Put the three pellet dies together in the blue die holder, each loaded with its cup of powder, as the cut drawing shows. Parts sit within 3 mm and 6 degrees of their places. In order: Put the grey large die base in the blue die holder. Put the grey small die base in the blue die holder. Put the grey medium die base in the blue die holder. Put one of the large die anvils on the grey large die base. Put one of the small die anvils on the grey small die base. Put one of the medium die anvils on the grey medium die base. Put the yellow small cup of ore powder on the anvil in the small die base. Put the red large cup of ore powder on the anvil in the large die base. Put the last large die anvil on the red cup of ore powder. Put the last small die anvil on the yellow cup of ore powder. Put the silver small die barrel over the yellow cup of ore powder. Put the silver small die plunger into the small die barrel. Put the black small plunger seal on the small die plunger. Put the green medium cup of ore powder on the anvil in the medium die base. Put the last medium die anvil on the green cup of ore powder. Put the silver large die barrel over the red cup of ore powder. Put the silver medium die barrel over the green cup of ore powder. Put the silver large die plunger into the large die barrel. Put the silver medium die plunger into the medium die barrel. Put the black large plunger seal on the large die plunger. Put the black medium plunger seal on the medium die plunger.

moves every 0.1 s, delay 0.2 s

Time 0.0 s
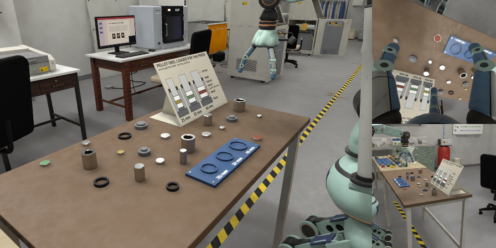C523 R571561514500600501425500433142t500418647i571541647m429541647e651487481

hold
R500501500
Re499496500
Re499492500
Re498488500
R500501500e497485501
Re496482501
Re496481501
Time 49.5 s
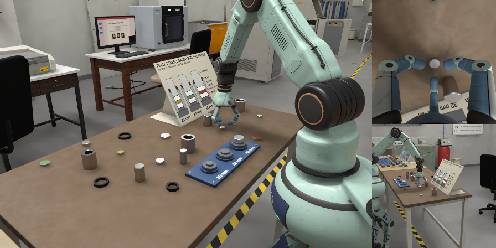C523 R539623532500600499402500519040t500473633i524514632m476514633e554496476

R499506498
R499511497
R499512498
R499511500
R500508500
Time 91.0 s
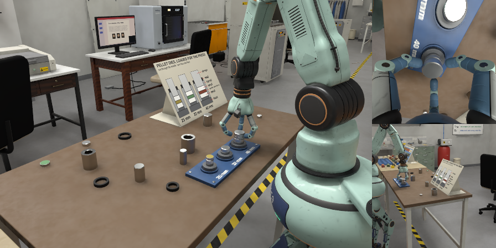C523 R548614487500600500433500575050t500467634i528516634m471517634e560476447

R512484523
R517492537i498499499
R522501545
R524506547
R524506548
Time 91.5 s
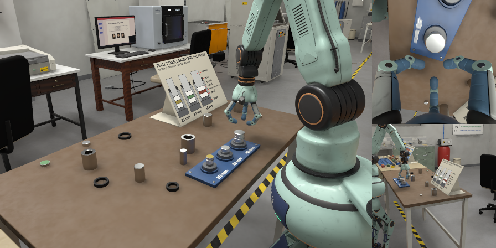C523 R554607499500600500433500575040t500472633i525514633m476514633e564474447

R523506548501500500500
R523507548
R524508547
R524509547
R523511547
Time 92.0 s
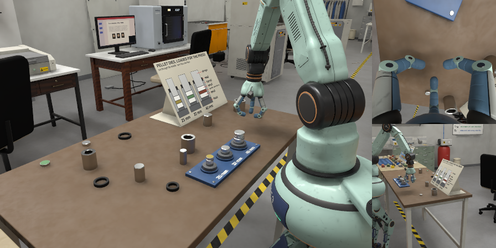C523 R567610526499600499433500575039t500473633i524514632m476514633e568482466

R523512547
R523514547
R522515545
R520515541
R518514536
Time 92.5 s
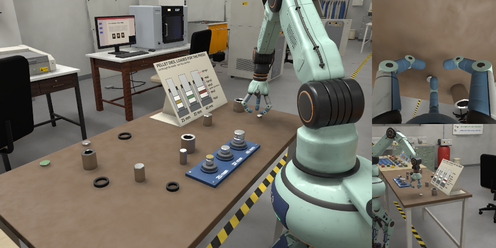C523 R579616549499600499433500575039t500473633i524514632m476514633e575496484

R514512528
R509510519
R504506509
R501502503
hold
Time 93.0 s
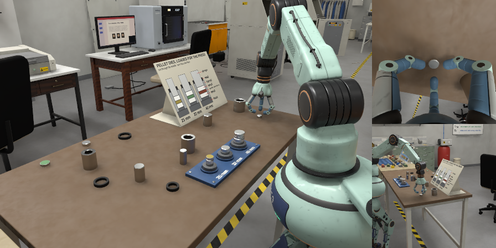C523 R588622566500600499433500575039t500473633i524514632m476514633e581510496

hold
R499505499
R499510498
R499512499
R499511500
R500508500
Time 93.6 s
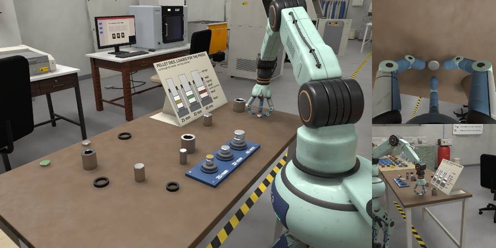C523 R588625567500600500433500575039t500473633i524514632m476514633e581512497

R500505500
hold
hold
R500500500t500503500i497498500m503498500
Rt500502499i497498499m503498499
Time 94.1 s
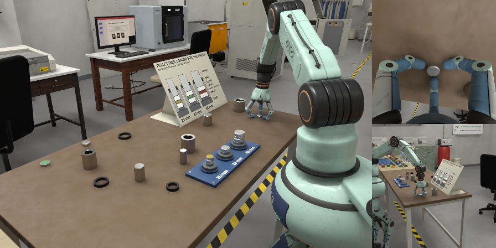C523 R588629567500600500433500575039t500473633i524514632m476514633e581514498

Rt500503500i497498500m502498500
Rt500502499i497499499m503498499
Rt500501500i499500500m501500500
Rt500501499i497498499m503498499
Rt500503501i497498501m504498501
Rt500504501i497498501
Rt500504501i497498501m504498501
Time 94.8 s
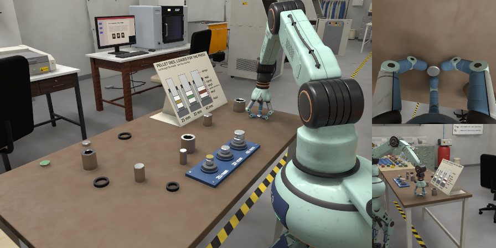C523 R588629567500600500433500575031t500476632i520512632m480511632e581514498

Rt500504500i496498500m505497500
Rt500499500i496497500m502499500
Rt500501499i498499499m502499498
Rt500504497i495497496m506497495
Rt500507496i493496494m509495494
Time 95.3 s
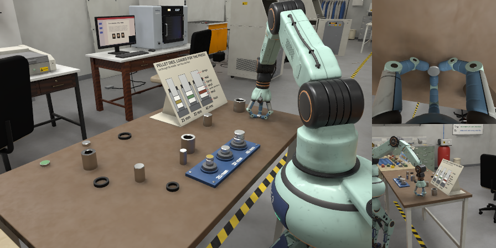C523 R588629567500600500433500575022t500479633i516509633m484509634e581514498

Rt500505497i494497496m506496496
Rt500504498
hold
hold
R500495500
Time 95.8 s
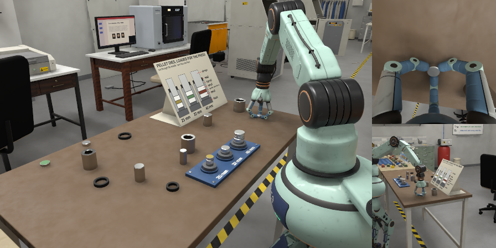C523 R588629567500600500433500575020t500481632i515509632m485508632e581514498

R499489498
R495486491
R490485482
R482485470
R476487461
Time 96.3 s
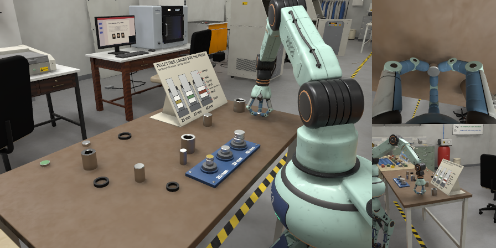C523 R587624564500600500433499575020t500481632i515509632m485508632e580510496

R474488457
R474488456t500505497i494496496m507496496
R474488456t500506496i493496495m508495495
R473488455i492495495
R473488455
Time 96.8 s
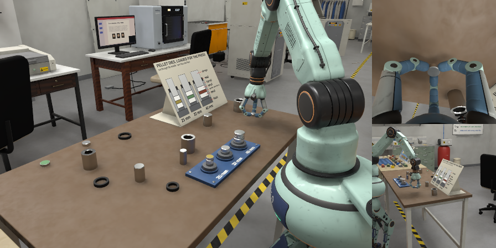C523 R573618542500600501433499575020t500481632i515508632m485508632e573495482

R474488456
R474488456
R473488456
R473488456
R473489456
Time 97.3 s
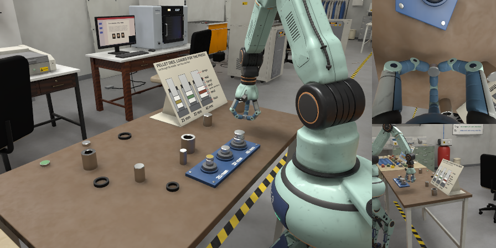C523 R558611517500600501433499575020t500481632i515508632m485508632e565482464

R473491455499500500500
R473493455
R473496455
R472499455
R472502455
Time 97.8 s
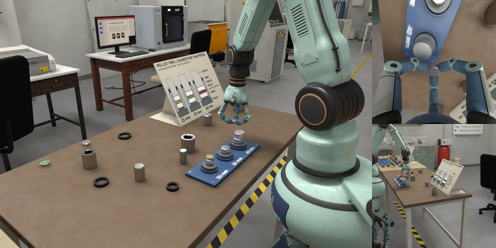C523 R545606495500600501433499575020t500481632i515508632m485508632e562474445

R472504455
R472505455
R472505455
R475505459
R478505464
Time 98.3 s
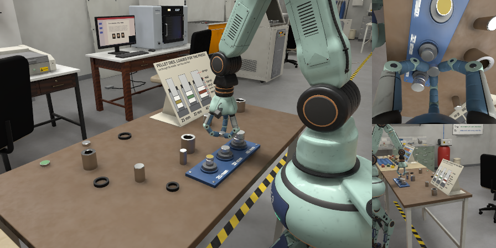C523 R528608468500600501433499575020t500481632i515508632m485508632e559472433

R483505472
R487505480
R492503489
R497501497499500500500t500504498i494496496m507496496
Ri495497497m506496496
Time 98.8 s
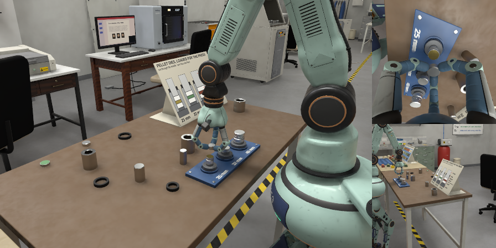C523 R519611452500600501433499575020t500481632i515508632m485508632e555473428

Rm506496497
R500500499t500504498
R498502493
R497505487
R498507489
